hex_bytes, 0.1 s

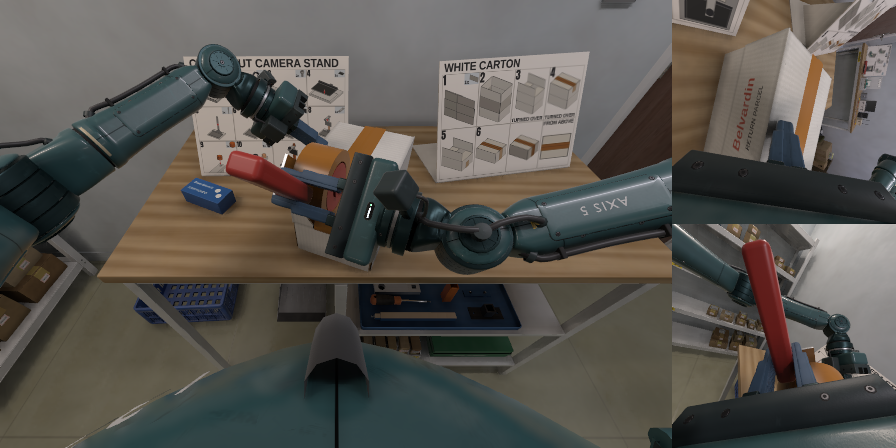R -58 220 255, -92 0 39, 29 -66 69, 22. L -31 304 483, 75 66 6, 65 -71 -27, 0. Base. Head 0 48. Camera 1357, 0 74 67, 100 0 0

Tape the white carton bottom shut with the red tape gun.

7F880C80280280780FFF8800800800800800800FFF800800800800800
